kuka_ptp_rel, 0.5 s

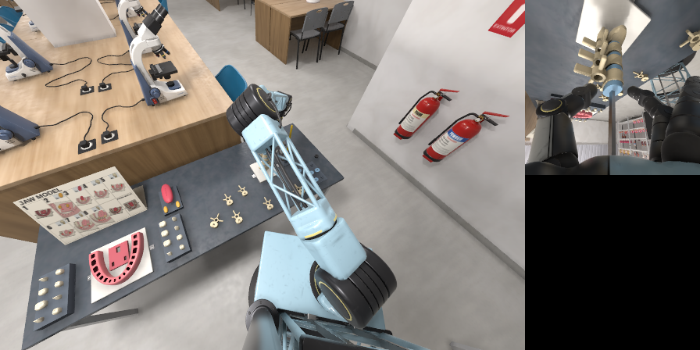R joints -45 66 -47 80 57 88 100, 685 299 214, -46 20 -86, -42 -91 2, 52, tips 0 -39 176, 30 120 161, 0 37 178, -30 121 160. Torso joints 580. Camera 9 215 998, 54 9 -84, 16 -99 0

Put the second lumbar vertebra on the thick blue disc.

PTP_REL {A1 -1.57, A2 -3.47, A3 -4.70, A4 -0.35, A5 -2.22, A6 0.23, A7 1.05}
GRIP(59.8)
SET_thumb({thumb_x 0.0, thumb_y -3.5, thumb_z 0.1})
SET_index({index_x 0.0, index_y 1.5, index_z -2.0})
SET_middle({middle_x 0.0, middle_y 3.7, middle_z 0.1})
SET_ring({ring_x 0.0, ring_y 1.0, ring_z -0.5})
SET_torso({t1 -1.0})
